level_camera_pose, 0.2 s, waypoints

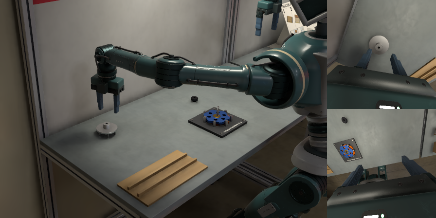R 432 487 1647, 1 100 0, 70 -1 72, 110. L -182 708 1351, 1 100 0, 92 -1 -38, 54. Base. Camera 818, 1 46 89, 100 -3 0
R608622662501600500570499572110 L454677588501600500592499462054 B500500500

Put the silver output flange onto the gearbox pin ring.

L451681587500600500592500462054
